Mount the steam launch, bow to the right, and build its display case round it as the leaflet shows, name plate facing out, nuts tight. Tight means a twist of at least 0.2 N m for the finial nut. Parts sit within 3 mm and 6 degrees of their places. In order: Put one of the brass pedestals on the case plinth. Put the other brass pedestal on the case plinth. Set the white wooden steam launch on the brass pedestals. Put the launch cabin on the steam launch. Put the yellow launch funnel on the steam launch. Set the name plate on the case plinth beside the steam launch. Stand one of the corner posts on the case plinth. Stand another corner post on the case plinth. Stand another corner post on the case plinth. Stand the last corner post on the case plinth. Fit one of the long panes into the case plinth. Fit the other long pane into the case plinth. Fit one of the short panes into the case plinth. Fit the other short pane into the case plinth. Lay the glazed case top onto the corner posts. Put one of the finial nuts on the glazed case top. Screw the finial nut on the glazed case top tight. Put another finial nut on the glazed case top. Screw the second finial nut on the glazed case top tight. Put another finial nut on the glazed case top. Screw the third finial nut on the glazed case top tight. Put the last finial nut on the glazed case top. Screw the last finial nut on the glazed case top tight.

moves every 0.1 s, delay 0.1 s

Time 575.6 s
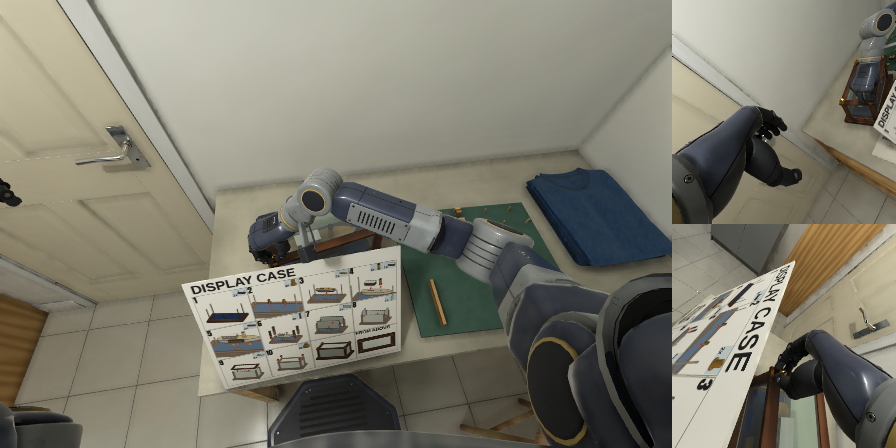C556 R463651327498600501400498494002t516537623i523552622m505556622r490541558l479540552e563608309 L384580303508598520465521409066t515494625i521413625m504413625r488412622l473411609e380591219 E491556

R500520501499533498500
R500520501499534498500
R500519502499534498500t506529486r500502499l500501499
R500519502498534498500
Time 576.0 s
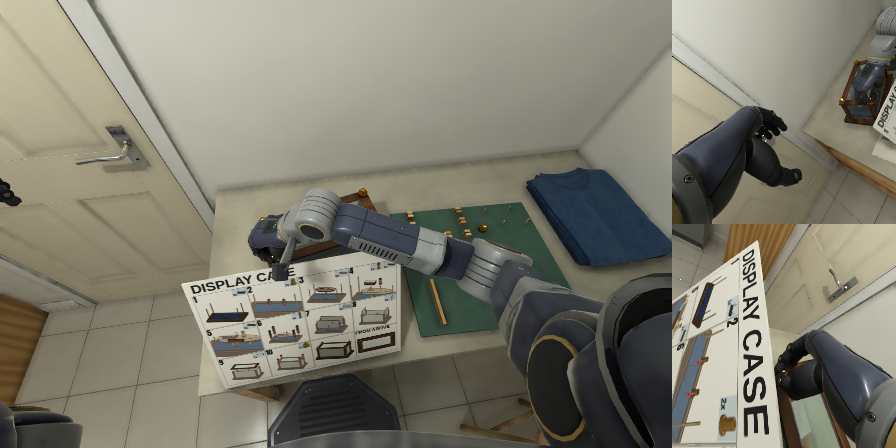C556 R463651327498600501408498540001t512538623i522550621m505558622r490541557l478541552e563615302 L384580303507598520465521409066t515494625i521413625m504413625r488412622l473411609e380590219 E491556

R500519503498535499500
R500519503499535499500e480512486
R501519503498535498500e478507492
R501519503498533499500e477504495
